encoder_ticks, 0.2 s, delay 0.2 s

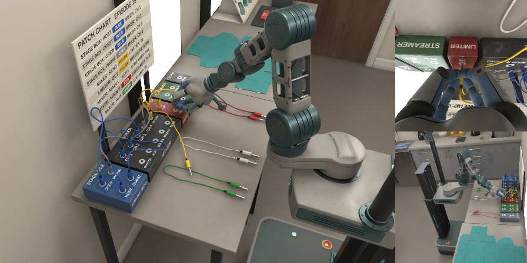R joints -20 60 11 138 -26 -8 -80, 620 -91 946, 71 -3 -70, 50 73 47, 8, tips 0 -8 158, 11 0 158, 0 19 157, -17 0 156. Torso joints 590. Base. Camera 215 845 1758, 24 -69 -68, -94 -35 2
1816,2731,2174,3623,1757,1962,1138,8,0,-8,158,11,0,158,0,19,157,-17,0,156,590,0,0,2048

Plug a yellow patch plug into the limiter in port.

1820,2728,2194,3625,1753,1943,1126,0,0,0,153,-3,0,150,0,9,152,-8,0,152,590,0,0,2048
